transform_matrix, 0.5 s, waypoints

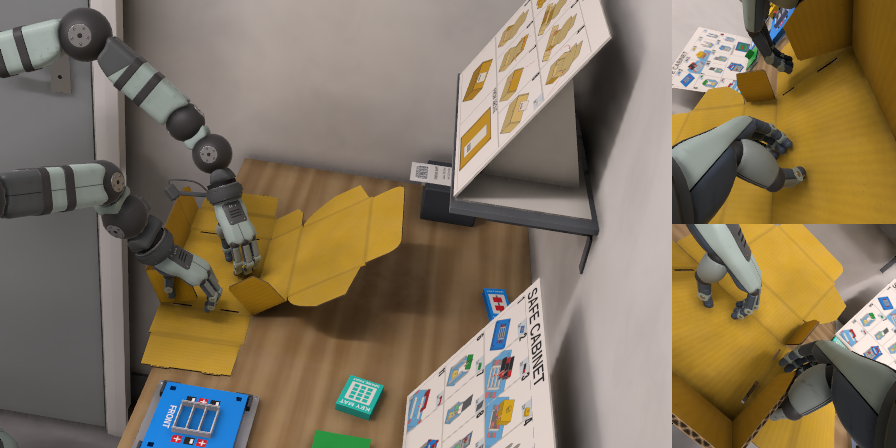R 596 40 817, -1 18 -98, 100 5 0, 50, tips 12 8 104, 18 71 105, 3 70 105, -10 71 102. L 641 177 796, 6 10 -99, -63 78 3, 29, tips 13 -18 104, 18 -59 104, 4 -61 105, -10 -61 102. Base. Camera 898 -1205 1812, -5 84 -54, 99 13 10
right matrix: -0.045 0.999 -0.011 0.596 0.983 0.047 0.177 0.040 0.177 -0.003 -0.984 0.817; gripper: 0.050; thumb: 0.012 0.008 0.104; index: 0.018 0.071 0.105; middle: 0.003 0.070 0.105; ring: -0.010 0.071 0.102
left matrix: -0.775 -0.628 0.062 0.641 -0.622 0.777 0.095 0.177 -0.108 0.035 -0.994 0.796; gripper: 0.029; thumb: 0.013 -0.018 0.104; index: 0.018 -0.059 0.104; middle: 0.004 -0.061 0.105; ring: -0.010 -0.061 0.102
base: 0.000 0.000 0.000

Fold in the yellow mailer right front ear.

right matrix: -0.044 0.999 -0.010 0.594 0.984 0.045 0.175 0.082 0.175 -0.002 -0.984 0.815; thumb: 0.013 0.008 0.104; index: 0.017 0.071 0.105; middle: 0.003 0.071 0.105
left matrix: -0.775 -0.630 0.045 0.638 -0.624 0.774 0.108 0.180 -0.103 0.056 -0.993 0.786; gripper: 0.031; index: 0.018 -0.062 0.106
